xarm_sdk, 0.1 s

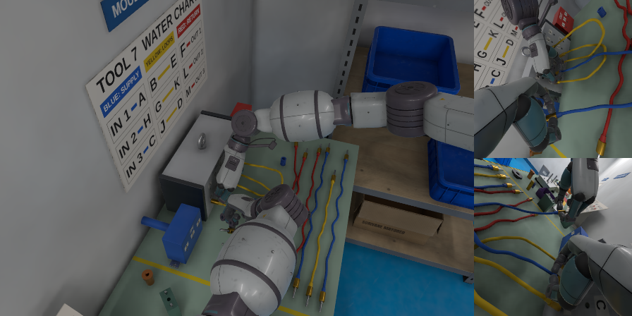R 787 -102 43, 24 10 -97, -32 95 2, 0, tips 25 43 133, 27 68 136, 9 55 80. L 656 24 105, 18 41 -89, -92 40 0, 1, tips 26 -42 134, 31 -70 135, 9 -56 78. Base. Camera 317 415 961, 43 -53 -73, -78 -62 0
right.set_servo_cartesian([786.8, -102.3, 43.3, 178.7, 15.1, -161.6])
right.set_gripper_position(0)
right.move_thumb(25.4, 42.8, 133.2)
right.move_index(27.4, 67.6, 135.8)
right.move_middle(9.0, 55.3, 79.9)
left.set_servo_cartesian([655.9, 23.5, 104.8, 179.9, 26.7, -113.7])
left.set_gripper_position(8)
left.move_thumb(26.4, -41.6, 133.8)
left.move_index(30.8, -70.1, 134.9)
left.move_middle(8.9, -56.3, 78.3)
base.move(0.0, 0.0, 0.0)

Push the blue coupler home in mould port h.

right.set_servo_cartesian([785.8, -104.4, 40.5, 177.9, 14.9, -161.1])
right.set_gripper_position(80)
right.move_thumb(24.2, 34.9, 134.2)
right.move_index(25.9, 81.3, 135.1)
right.move_middle(8.0, 55.2, 90.8)
left.set_servo_cartesian([656.2, 23.0, 105.7, 180.0, 26.7, -113.7])
left.set_gripper_position(0)
left.move_thumb(30.0, -54.7, 127.8)
left.move_index(30.2, -55.8, 125.1)
left.move_middle(9.0, -56.3, 78.2)
base.move(-0.5, -0.1, -0.1)
